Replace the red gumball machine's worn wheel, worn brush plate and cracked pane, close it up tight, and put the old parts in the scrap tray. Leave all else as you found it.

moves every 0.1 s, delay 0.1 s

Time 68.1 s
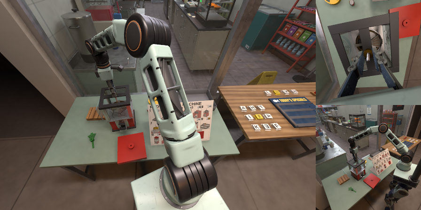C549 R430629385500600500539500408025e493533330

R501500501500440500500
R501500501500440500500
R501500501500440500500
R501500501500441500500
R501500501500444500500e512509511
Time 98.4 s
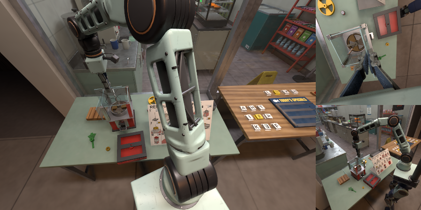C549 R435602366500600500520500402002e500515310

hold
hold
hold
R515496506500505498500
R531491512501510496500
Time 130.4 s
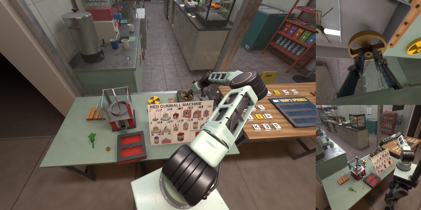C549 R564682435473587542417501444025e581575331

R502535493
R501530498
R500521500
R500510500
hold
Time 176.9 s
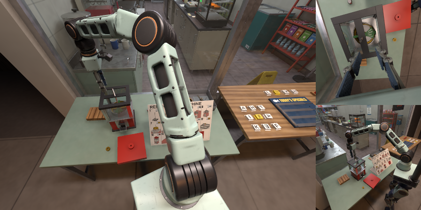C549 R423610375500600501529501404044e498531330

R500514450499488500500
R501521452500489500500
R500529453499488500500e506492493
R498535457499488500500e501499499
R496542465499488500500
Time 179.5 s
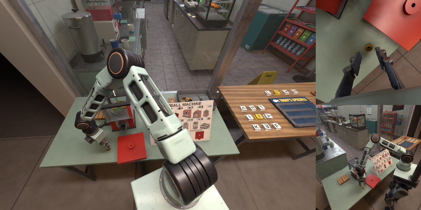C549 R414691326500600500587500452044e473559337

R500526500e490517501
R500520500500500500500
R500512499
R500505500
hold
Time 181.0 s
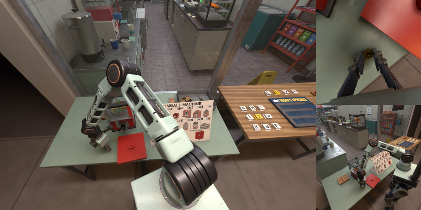C549 R414702326500600500587500452025e469565338

hold
R500489500
R500478500
R500472500
R500473500
R500483500
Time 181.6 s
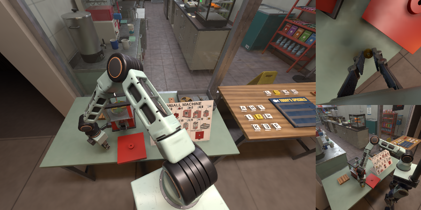C549 R414691326500600500587500451025e473557337

hold
hold
hold
R502485504500496500500
R506469508500491500500
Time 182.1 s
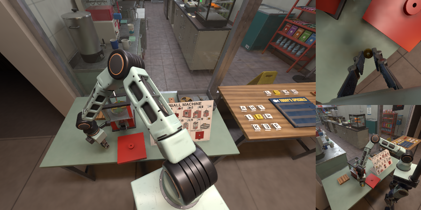C549 R415688327500600500589500454025e475555337

R511458512500488500500
R512453514500487500500e534475503
R512450515499486499500
R512450516499485499500
R511450517500485499500
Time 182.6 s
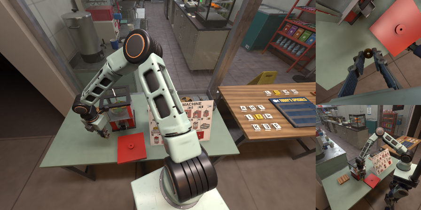C549 R421662335499600500597501477025e492541337

R510451518500486499500
R510451520500485499500
R510455521499485499500e526491499
R509454524499484500500e524494500
R507456526499484500500e519495499
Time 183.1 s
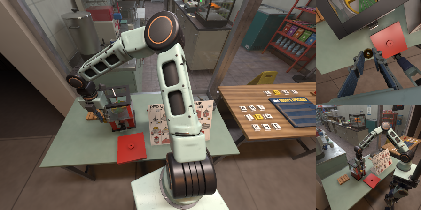C549 R426636346500600500600500505025e507533335

R506456529500484499500e514498500
R506459532500484499500
R505463537500484500500
R504466541500484500500
R503470544500483500500
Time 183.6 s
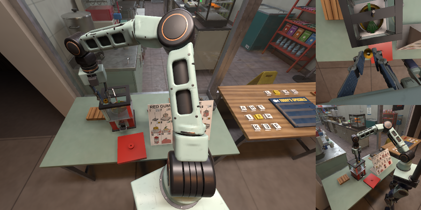C549 R430614364500600500594500535025e512534336

R502477544501483500500
R502490542501486500500
R503505536501489499500
R502514525501493499500
R501515515501496500500
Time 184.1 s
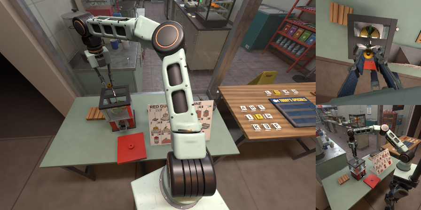C549 R431611384501600499583500556025e507542342

R501509506
hold
hold
R500500500
R500501500
R500504500
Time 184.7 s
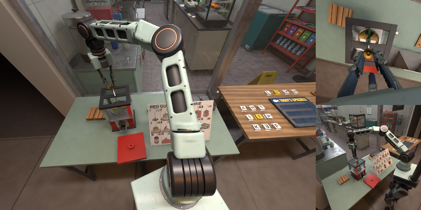C549 R432613385500600500582500557025e508543342

R500507500
R501508500
R501508500
R500509500e502506504
R500508500
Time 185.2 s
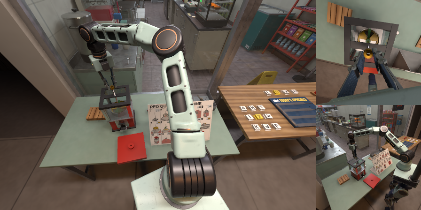C549 R432617385500600500582500557025e508545344

R500506500
hold
hold
hold
R500509500
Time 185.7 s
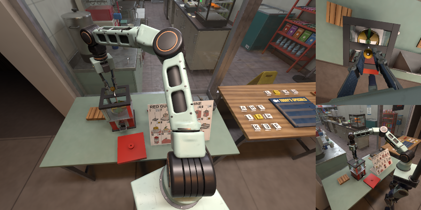C549 R432619385500600500582500557025e509546344

R500518500
R500521500
R500517500
R500514499
R500510499
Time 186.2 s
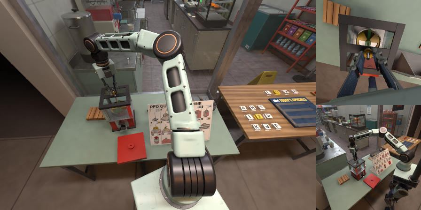C549 R432628385500600500582500557025e509549346

R500505500
hold
hold
R500500500500525500500
R500500500499550500500e496492495
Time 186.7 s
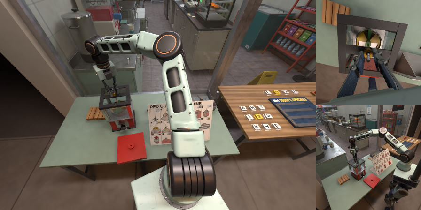C549 R431629385500600500590500544025e508548345

R500500500500558500500
R500500500500559500500
R501500500500560500500
R501500500500560500500e493490492
R501500500500559500500
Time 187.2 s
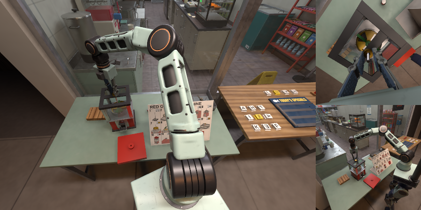C549 R431629385500600500580500440025e505542341

R501500500500561500500
R501500500500560500500
R501500500500559500500e491492492
R501500500499559499500
R501500499499560499500
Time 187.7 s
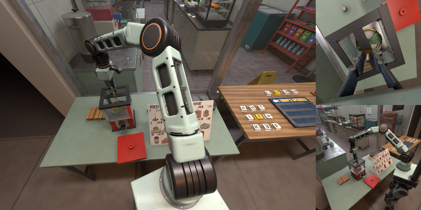C549 R430629386499600500481500402025e500537336

R501499499500561499500
R501499499500559500500
R502499499500560500500e491493491
R501499499500560499500
R501499499499560499500
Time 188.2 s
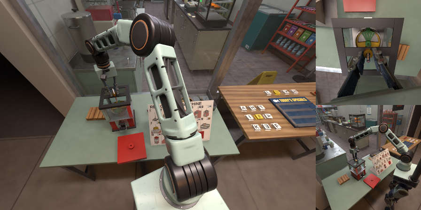C549 R430629386500600500403500477025e494533330

R501499499500559500500
R501499499500559500500e491495491
R501498499500559500500
R500498499500560500500
R500498499500559500500
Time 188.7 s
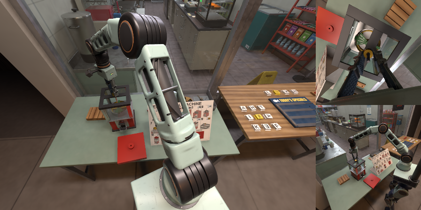C549 R431629386500600500437500577025e488530325

R500498499500559500500
R500498499500556500500e491498493
R500498499500535499500
R500498500500512499500
hold
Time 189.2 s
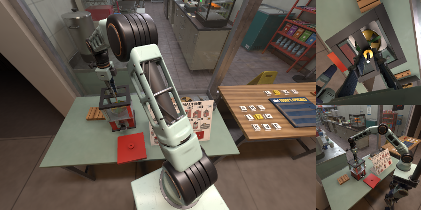C549 R432629386500600500507500600025e484530322

R500498500500500500500
R500498500500499500515
R500498500500498501511
R501500500500493500500
R501501500500473500500
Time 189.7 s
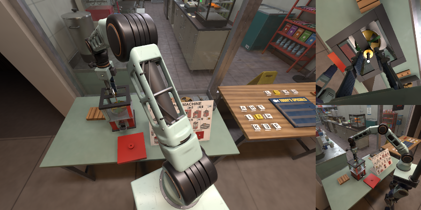C549 R432629386500600501502499600036e485529322

R500501499499452500500
R500501499500443500500
R500500500500441500500
R500499500500441500500e513504511
R500500500500442500500
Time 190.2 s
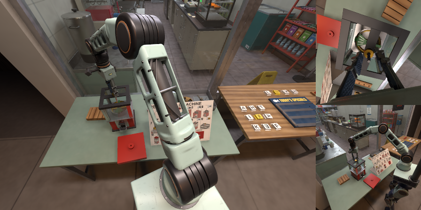C549 R431629386500600500417500555036e490531327

R500501501500440500500
R500501500500441500500
R500500500500442500500
R500500500500443500500e511507511
R499500500500441500500
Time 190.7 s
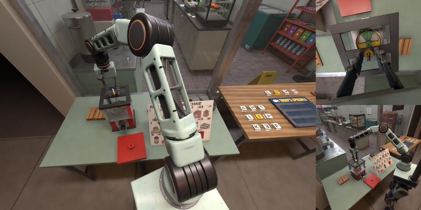C549 R430629386500600500414500450036e496533332

R500500500500441500500
R500499500500440500500
R500500500500442499500e510510511
R500500501500442500500
R500501501500442500500
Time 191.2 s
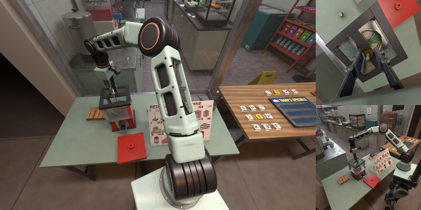C549 R430629385500600500506500400036e501538337

R500500500500440500500
R500500499500441500500
R500500500500442500500e509511510
R500501500500441500500
R500501500500442500500
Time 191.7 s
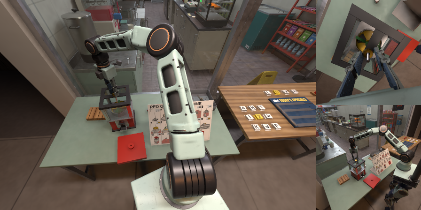C549 R431629385500600500592500461036e506544342

R500500499500440500500e507512509
R500500500500440500500
R500500500500445500464
R500500500500464500500
R500500500500490500500
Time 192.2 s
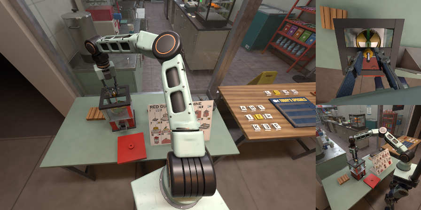C549 R432629385500600500584500554027e509549346

R500500501500521500500e499498498
R500500501500546500500
R501500500500557500500
R501500500500559500500e494488492
R501500500500561499500
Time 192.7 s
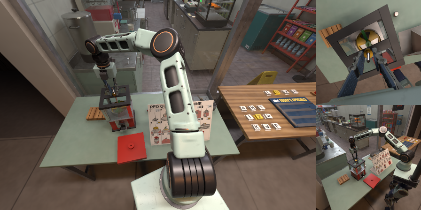C549 R431629385500600500598500480025e507544343

R501500500500560499500
R501500500500561500500e493489492
R501500500500559499500
R501500500500559499500
R501500500500559499500
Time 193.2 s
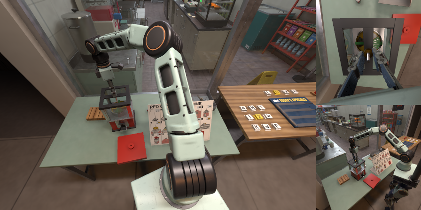C549 R430629385499600500524500403025e502539338

R501500500500559499500e491492491
R501500500500560499500
R501500500500560500500
R501500500500560499500
R501500500500559499500e490494491
